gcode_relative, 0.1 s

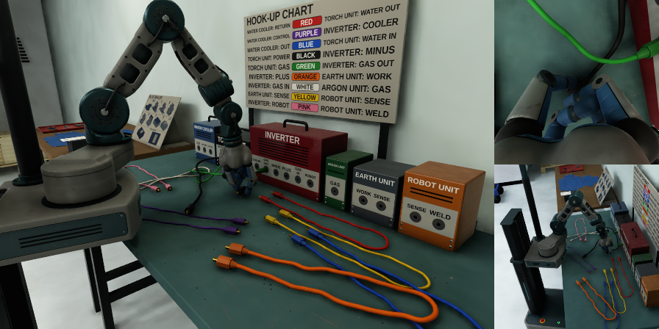R 499 175 22, 17 11 -98, 57 -82 1, 17, tips 0 -13 156, -13 0 126, 0 24 160, 24 0 96. Base. Camera 138 -742 391, 37 88 -28, 92 -39 -2

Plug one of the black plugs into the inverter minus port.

G91 G1 X-2.1 Y-1.7 Z-0.3 A0.0 B0.2 C4.9 S2.4
